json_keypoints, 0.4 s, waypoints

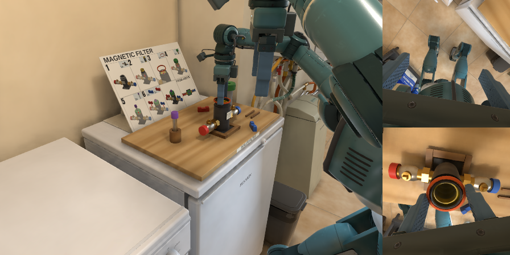R 426 -315 145, 0 0 -100, -13 -99 0, 58. L 345 75 331, 0 0 -100, 0 -100 0, 110. Base. Camera 391 572 474, 14 -88 -45, -99 -16 0
{"right": {"points": [425.7, -315.1, 264.6, 430.7, -276.3, 144.7, 420.5, -353.4, 144.5]}, "left": {"points": [344.6, 74.8, 450.7, 344.7, 9.7, 330.8, 344.5, 139.7, 330.7]}, "base": [0.0, 0.0, 0.000]}

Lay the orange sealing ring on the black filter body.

{"right": {"points": [425.8, -314.8, 254.1, 429.6, -284.9, 134.2, 421.8, -344.2, 134.0]}, "left": {"points": [344.7, 74.7, 450.7, 344.8, 9.6, 330.7, 344.5, 139.6, 330.6]}, "base": [0.2, 0.0, 0.000]}
